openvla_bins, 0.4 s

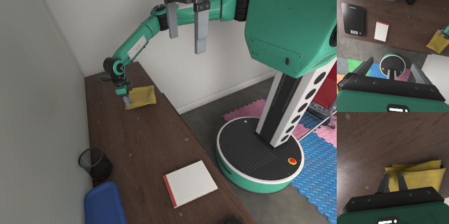R -212 -50 841, 12 72 68, -15 -66 73, 24. L 38 -162 352, 12 73 67, -41 -58 71, 110. Camera 1342, -12 -72 -68

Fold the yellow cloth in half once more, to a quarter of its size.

128 130 129 128 128 128 56 128 128 128 128 128 128 255
